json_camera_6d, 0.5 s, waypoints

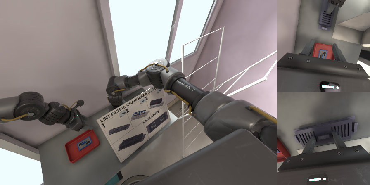R -137 155 769, -6 63 77, 78 -45 43, 58. L -285 175 622, 33 43 84, 62 57 -54, 60. Base. Camera 1591, 0 -69 -73
{"right": {"position": [-0.137, 0.155, 0.769], "rotation": [-0.620, -0.629, 0.468, 0.783, -0.453, 0.427], "gripper": 0.058}, "left": {"position": [-0.285, 0.175, 0.622], "rotation": [0.711, -0.698, 0.085, 0.623, 0.569, -0.536], "gripper": 0.060}, "base": [0.000, 0.000, 0.000]}

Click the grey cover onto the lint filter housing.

{"right": {"position": [-0.137, 0.101, 0.711], "rotation": [-0.618, -0.636, 0.462, 0.784, -0.451, 0.427], "gripper": 0.058}, "left": {"position": [-0.285, 0.175, 0.622], "rotation": [0.716, -0.694, 0.080, 0.617, 0.574, -0.539], "gripper": 0.060}, "base": [0.000, 0.000, 0.000]}
